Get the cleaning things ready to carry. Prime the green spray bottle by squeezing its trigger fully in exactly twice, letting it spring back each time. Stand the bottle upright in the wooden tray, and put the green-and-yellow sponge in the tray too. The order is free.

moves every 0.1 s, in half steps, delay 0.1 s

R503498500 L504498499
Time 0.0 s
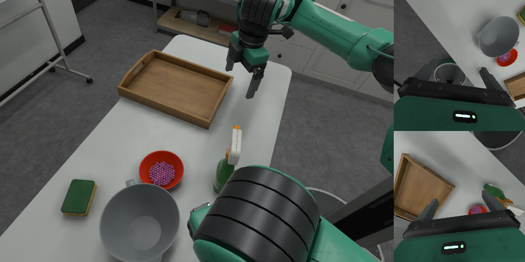C552 R541615382500600500541500409110e586592457 L517600261500600500459500591110e596569217

R490500500501504494500
R470504497501508487500e458538469
R456510490501512482500e451516466
R452510488502514479500e452492468
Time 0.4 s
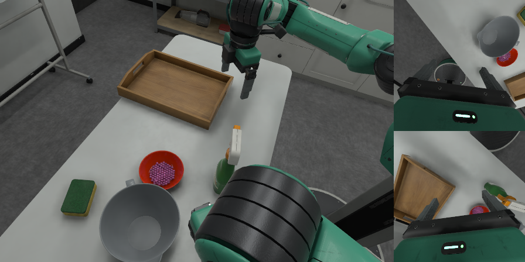C552 R535617382509600500535497406110e579596453 L517600261500600500459500591110e596569218

R452508485501514477500e454482467
R451510474501516477500e449480460
R452512458501518474500e438478449
R463512438502518472500e433482438 L502500499
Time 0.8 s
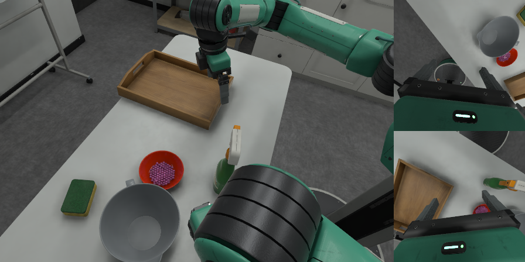C552 R524619376528596499523492403110e568592444 L517600261500600500459500591110e596569217

R476508426502518472500e437488434
R493506419502518472500e442494434
R509504417502518472500e451496439
R514498418502518472500e459492443
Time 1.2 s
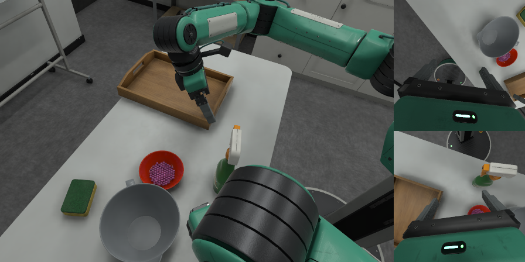C552 R521621361546589496509490401110e558590433 L517600261500600500459500591110e596568217

R517496418502520472500e462480448
R520498421500518473500e468480452
R520494426501518474500
R517494438500514480500
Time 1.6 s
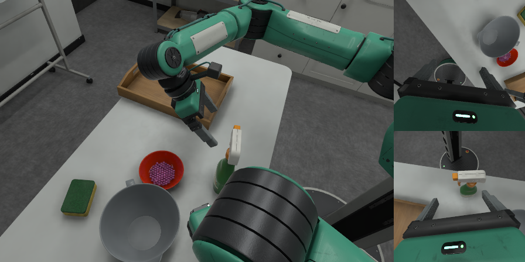C552 R524620342565575488491492401110e549587420 L517600261500600500459500591110e596569218

R514500455501510484500
R510498476
R504498492499502498500
hold
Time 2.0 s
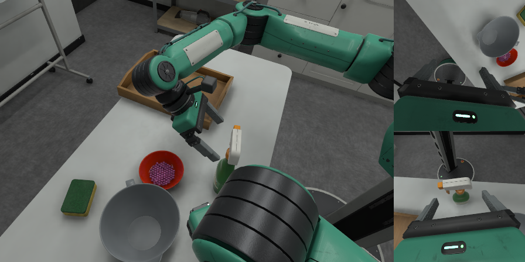C552 R526621336569571486486493401110e547588416 L517600261500600500459500591110e596569218

R503498500
hold
hold
R504498499
R506496498
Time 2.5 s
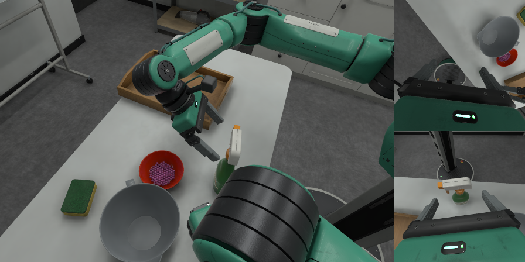C552 R526621336569571485486493401110e547588416 L517600261500600500459500591110e596569218

hold
hold
hold
R518514494
R533532491
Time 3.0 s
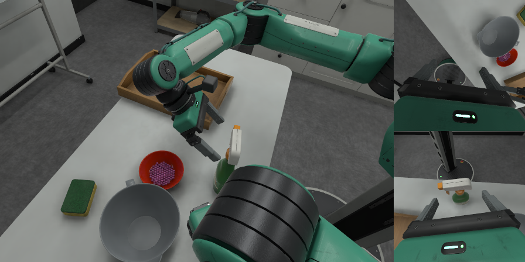C552 R526621336569571485486493401110e547588416 L517600261500600500459500591110e596569218

R540540491502500499500
R541540492
R543542491
R543538491
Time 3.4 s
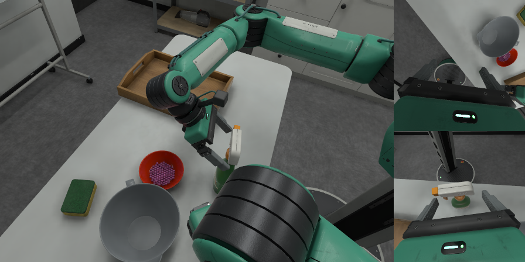C552 R535630334570570486486494401110e549593419 L517600261500600500459500591110e596569218

R539532492
R530524493
R516512495
hold
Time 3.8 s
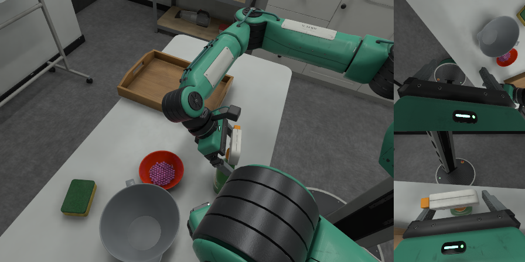C552 R542637332570570486486494401110e550595421 L517600261500600500459500591110e596569218

hold
R502498499500500500460
R503498500500500500460
R503498500500500500460
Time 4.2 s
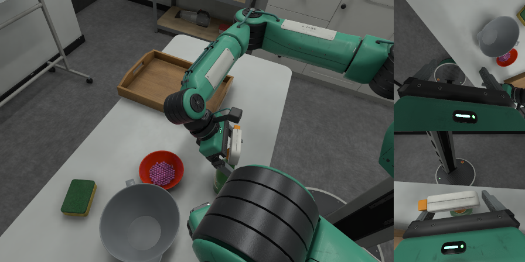C552 R542637332570570486486494401087e550595421 L517600261500600500459500591110e596569218

R502498499500500500460
R502496499500500500490
R502496499500500500490
R502496499500500500490
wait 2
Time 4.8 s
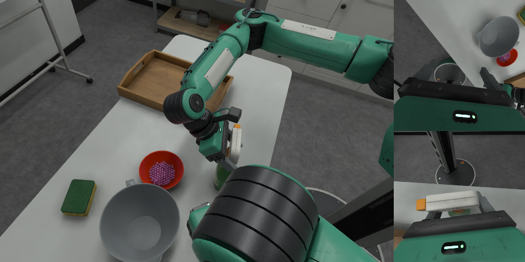C552 R542637332570570485486493401077e550595421 L517600261500600500459500591110e596569218

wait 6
R503496498498500501525
hold
hold
hold
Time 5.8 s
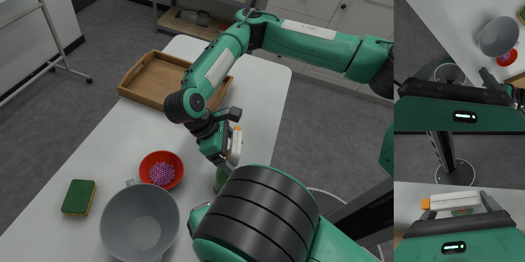C552 R542637332570570485486493401102e550595421 L517600261500600500459500591110e596569218

hold
R503498500
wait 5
R502500499
hold
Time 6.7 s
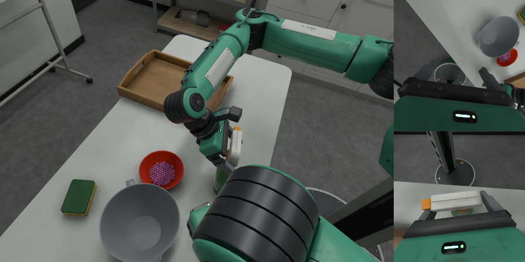C552 R542637332570570485486493401102e550595421 L517600261500600500459500591110e596569218

hold
hold
R503498500501500502460
R503498500501500502460
R503496498500500500460
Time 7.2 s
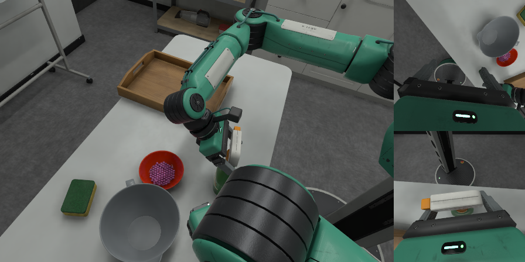C552 R542637332570570485486493401088e550595421 L517600261500600500459500591110e596569218

R504496499502500499490
R502496499500500500490
R503496500500500500490
R503480500500500500490
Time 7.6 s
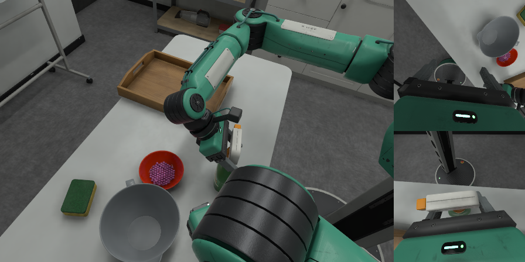C552 R542637332570570485486493401077e550595421 L517600261500600500459500591110e596569218

R501450502e497478500
R499432506
R499434513
R501454512
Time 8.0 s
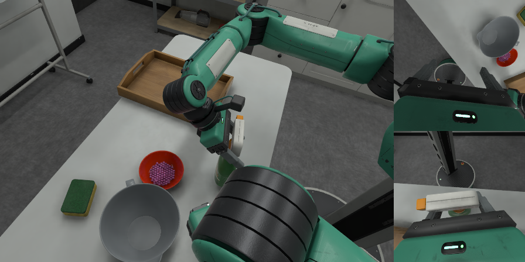C552 R542628333570570485486493401077e550592422 L517600261500600500459500591110e596569218

R501480504
hold
R502496499
hold
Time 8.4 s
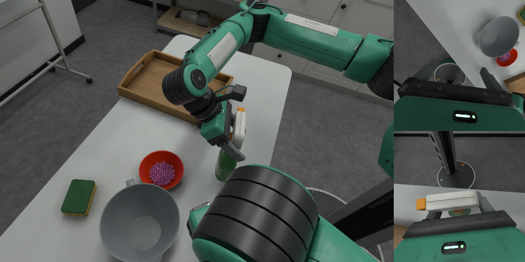C552 R541624334570570485486493401077e551590423 L517600261500600500459500591110e596569218

R498490514500502500500
R488482538500508500500
R480474564500514500500
R476470582501516502500
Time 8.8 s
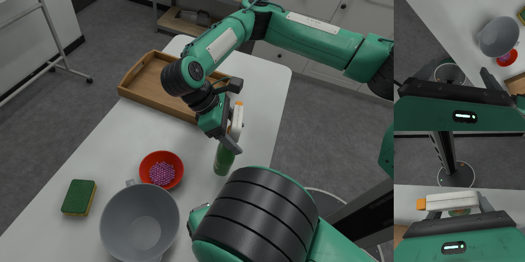C552 R539622340569570482482493402077e553590426 L517600261500600500459500591110e596569218

R474470590501518502500
R473470592500518500500e541486549
R472472594500518500500e540486545
R473474596502518499500e539490541
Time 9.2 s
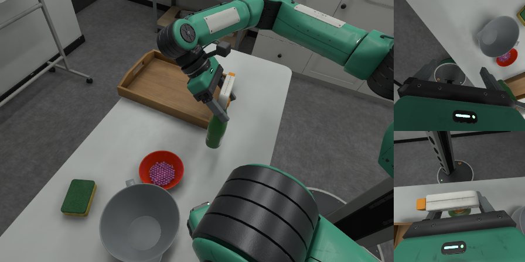C552 R532616363565570472467493406077e565586441 L517600261500600500459500591110e596569218

R475478598500518500500
R475482598500516500500
R477490598500516500500
R479494594501518502500e530492525
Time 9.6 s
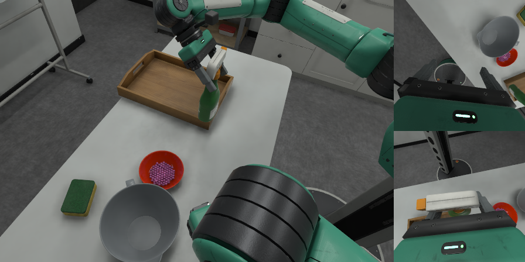C552 R526613382562570464456493410077e572586448 L517600261500600500459500591110e596569218

R478504592501518502500e528484522 Le497498507
R479516594502518499500e523484515
R482534587502518499500e519494513 Le499500506
R484554573501518502500
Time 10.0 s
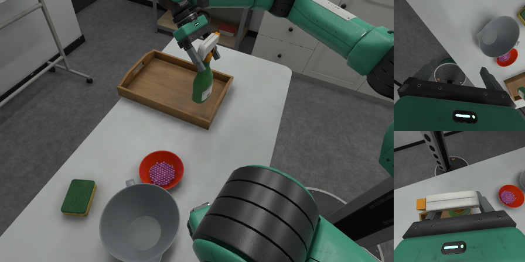C552 R521617405556570455443493418077e580583454 L517600261500600500459500591110e597568217

R488564551501516502500
R493560525502512499500
R497548507502506499500
R500538500
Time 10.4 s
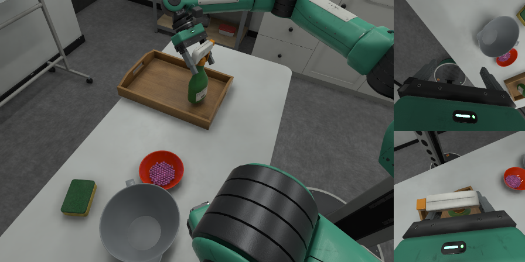C552 R518631412551570450436493424077e582585455 L517600261500600500459500591110e597568217

R502526499500502500533
R504510499
R503500500501500502500
R502498499
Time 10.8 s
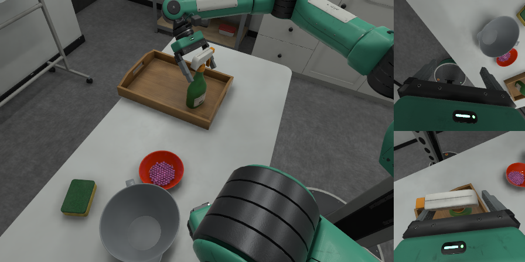C552 R518635412551570450435493424110e582585455 L517600261500600500459500591110e597568217

hold
hold
hold
hold
R488474514
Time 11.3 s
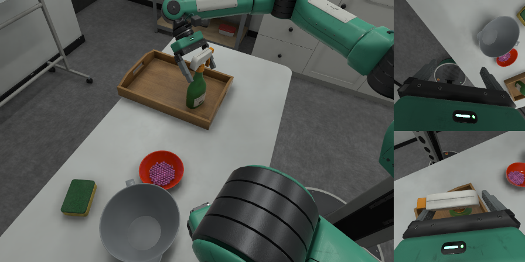C552 R518635412551570450435493424110e582585455 L517600261500600500459500591110e597569218

R471454528
R465452530500502500500
R468460524500504500500e468486476 Le497504507
R468462521500506500500e467470472
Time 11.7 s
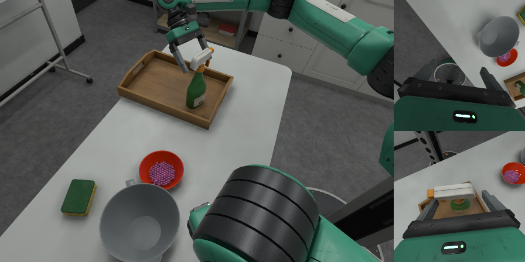C552 R513628417550570450435493425110e578585453 L517600261500600500459500591110e597568218

R459462515500508500500e461458464
R436468500501518502500e442464451
R413482479502526503500e430478435
R409502457501528502500e427494427
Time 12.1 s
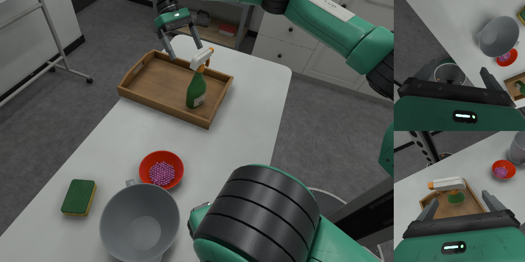C552 R502621420546570445429493430110e570577446 L517600261500600500459500591110e597569218

R412516440501530502500
R418526428501530502500
R424534422501530502500
R428538419502530503500
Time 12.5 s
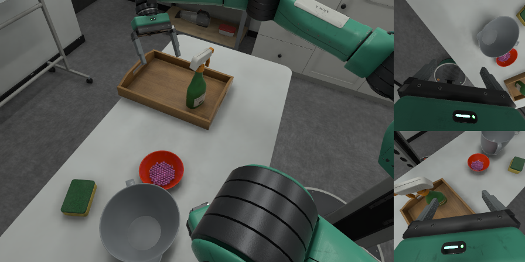C552 R480624407531571437414493450110e555579429 L517600261500600500459500591110e596569218

R433540415501530504500e466536450
R438538411500530503500e468540456
R441536412501530502500e475538459 Le496498505
R445534411500530503500
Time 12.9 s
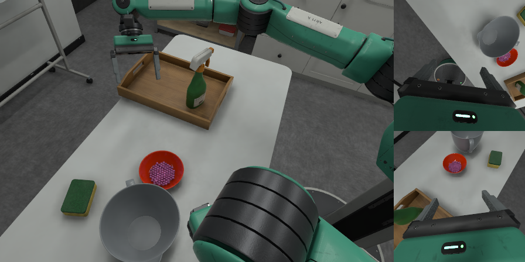C552 R466632391518572433406492467110e550584422 L517600261500600500459500591110e597570218

R453538411500530503500
R456538406500530503500
R461536405500530503500
R467538403500530503500
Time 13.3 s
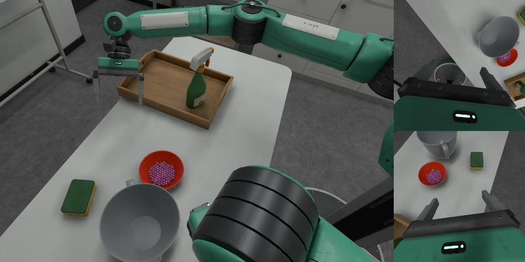C552 R453640369500572431401490491110e546589415 L517600261500600500459500591110e596569218

R471538402501532502500
R474536400501532502500
R475536402500530503500
R478536405500528503500
